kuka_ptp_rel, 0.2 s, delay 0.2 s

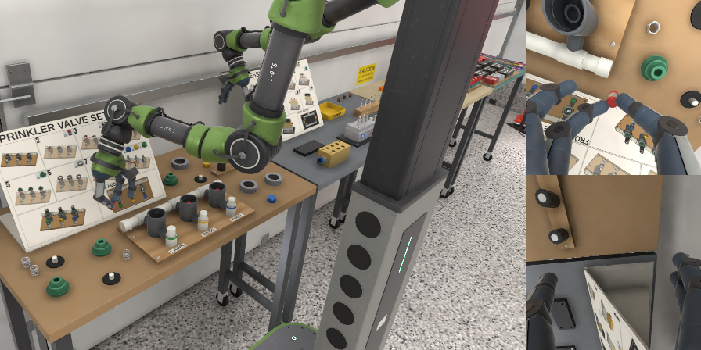R joints 0 49 27 0 -116 0, 643 -224 171, 0 0 -100, 100 0 0, 126, tips 0 -75 146, 12 74 147, -12 74 147. L joints 19 2 91 -35 -89 -96, 449 405 114, 3 -7 -100, -24 97 -7, 25, tips 0 11 145, 12 -49 147, -12 -12 147. Torso joints 840. Camera -433 893 792, 55 -67 -50, -73 -67 11

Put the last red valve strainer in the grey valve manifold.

L: PTP_REL {A1 -1.40, A2 -3.22, A3 3.79, A4 0.73, A5 -0.81, A6 0.50}
L: GRIP(10.1)
